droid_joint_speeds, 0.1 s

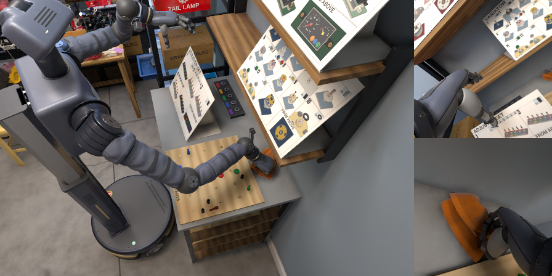R joints 34 33 -35 59 10 -61 71, 629 -434 2, 3 2 -100, 65 -76 1, 0, tips 17 36 106, 19 53 108, 7 44 65, -10 42 57, -22 41 52. L joints 73 25 -41 125 42 -100 47, 509 45 492, 38 -16 -91, -85 34 -41, 96, tips 15 12 123, 21 -106 124, 4 -106 125, -13 -107 122, -28 -104 102. Torso joints 789. Base. Camera 74 -769 1082, 33 48 -81, 82 -57 -1

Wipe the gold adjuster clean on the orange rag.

[0.22, -0.06, 0.01, -0.45, 0.08, 0.24, -0.21, 0.99, 0.000, 0.000, 0.000, 0.000, 0.000, 0.000, 0.000, 0.000, 0.000, 0.000, 0.000, 0.000, 0.000, 0.000, 0.000, 0.01, -0.02, -0.01, 0.00, -0.01, -0.02, 0.01, 0.00, 0.000, 0.000, 0.000, 0.000, 0.000, 0.000, 0.000, 0.000, 0.000, 0.000, 0.000, 0.000, 0.000, 0.000, 0.000, 0.000, 0.000, 0.000, 0.00]
